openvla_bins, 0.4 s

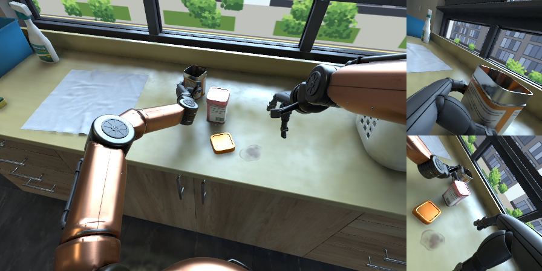R 197 -40 598, -1 65 76, -12 -75 65, 81, tips 12 -11 103, 19 89 104, 6 89 105, -8 34 55. L -44 -203 933, 53 -37 77, 83 43 -37, 68, tips 11 0 104, 20 -80 105, 5 -80 105, -8 -37 47. Camera 1482, 0 -65 -76

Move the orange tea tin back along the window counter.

128 128 128 128 128 128 255 128 128 128 128 128 128 128 128 128 128 128 128 130 131 134 128 128 128 183 127 146 129 129 118 127 129 119 129 128 128 128
